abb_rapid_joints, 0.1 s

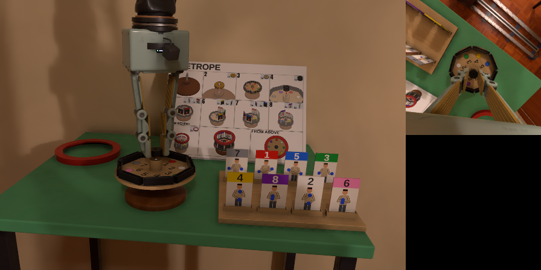R joints -42 49 95 0 35 -165, 643 561 125, 0 0 -100, -46 89 0, 27. Torso joints 163. Camera -74 413 377, 95 6 -30, 7 -100 3
MoveAbsJ [-42.4,49.3,95.4,0.3,35.4,-165.0], vmax, fine, tool0;
g_MoveTo 27.0;
Set_torso [162.9];

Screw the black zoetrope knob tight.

MoveAbsJ [-42.4,49.3,95.4,0.3,35.3,-160.0], vmax, fine, tool0;
g_MoveTo 22.2;
